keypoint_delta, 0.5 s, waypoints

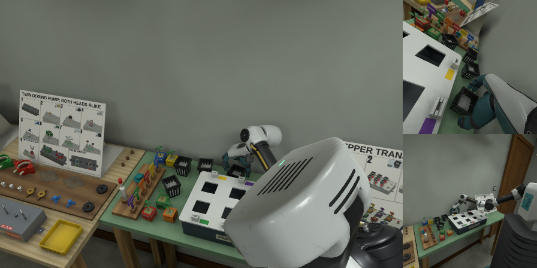R 82 933 935, 0 100 0, -85 0 53, 70, tips 15 4 124, 24 89 126, 6 89 126, -10 40 66, -21 39 60. Base. Camera 997, -3 63 78, 100 6 0

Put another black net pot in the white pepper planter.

R500500500474500517527500484t501512500i500490500m500488499r500500500l500500500 B500500500
